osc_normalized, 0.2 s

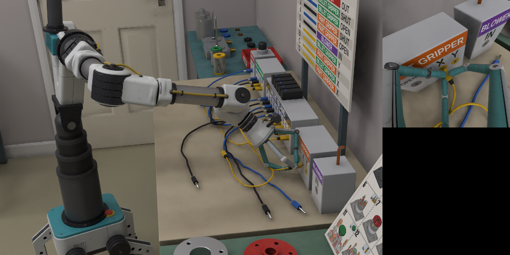R 546 -772 36, 56 -50 -66, -83 -28 -49, 9, tips 0 -7 164, 10 7 167, -14 4 169. Base. Camera -253 -1905 877, 33 83 -45, 91 -40 -6

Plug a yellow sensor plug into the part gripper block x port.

[0.010, -0.001, 0.015, -0.024, -0.071, 0.036, 1.00, 0.000, 0.010, -0.010, -0.018, -0.010, -0.012, 0.018, -0.012, -0.015, 0.000, 0.000, 0.000]
